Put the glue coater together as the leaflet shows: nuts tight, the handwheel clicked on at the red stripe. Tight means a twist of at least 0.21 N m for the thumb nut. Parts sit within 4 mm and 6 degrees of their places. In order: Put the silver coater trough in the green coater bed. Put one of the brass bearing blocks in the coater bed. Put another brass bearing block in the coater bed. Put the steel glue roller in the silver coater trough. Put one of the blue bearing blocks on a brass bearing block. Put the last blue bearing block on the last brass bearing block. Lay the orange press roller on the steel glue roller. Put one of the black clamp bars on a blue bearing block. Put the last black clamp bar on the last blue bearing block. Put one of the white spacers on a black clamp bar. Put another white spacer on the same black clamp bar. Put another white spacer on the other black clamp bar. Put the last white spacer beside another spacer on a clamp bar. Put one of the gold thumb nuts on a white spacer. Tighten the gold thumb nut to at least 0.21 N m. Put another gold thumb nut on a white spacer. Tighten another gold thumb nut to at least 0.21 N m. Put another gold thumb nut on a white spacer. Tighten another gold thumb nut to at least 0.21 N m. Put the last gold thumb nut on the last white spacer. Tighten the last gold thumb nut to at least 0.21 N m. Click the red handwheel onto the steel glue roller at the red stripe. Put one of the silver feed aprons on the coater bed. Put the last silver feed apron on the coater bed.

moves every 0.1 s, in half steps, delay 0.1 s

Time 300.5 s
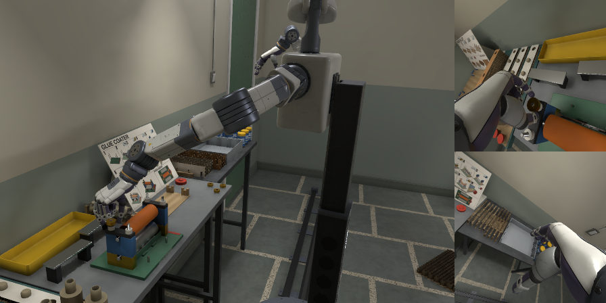C517 R551541730500600500408500540096t515488623i521606624m504606625r487607622l472604602e622557734 L419630499500600500589500545018t515476625i516431625m506455569r490458561l478459555e508541481

Lt501485497i501515497
Lt497486497i502514497
hold
Lt496486497i503513496
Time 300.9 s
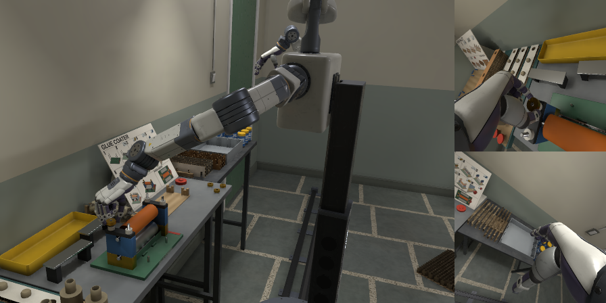C517 R551541730500600500408500540096t515488623i521606624m504606625r487607622l472604602e622557734 L420630499500600500589500545012t516473624i515435625m507455569r490458561l478459555e508541481

Lt496485497i504514496
Lt496484497i505514496
Lt497483497i505515496
Lt498482497i504515496
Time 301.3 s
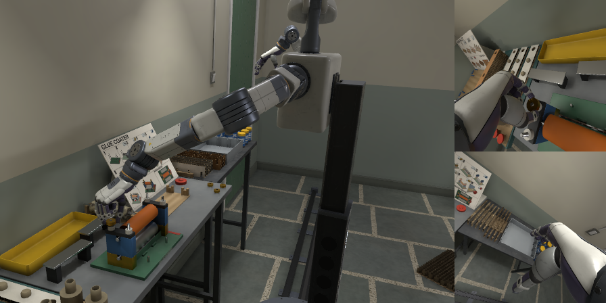C517 R551541730500600500408500540096t515488623i521606624m504606625r487607622l472604602e622557734 L420630499500600500589500545011t510472625i521436625m506455569r490458561l478459555e508541481

Lt499482497i502516496
Lt501482497
Lt496496500i503503500
Lt496499500i504499500
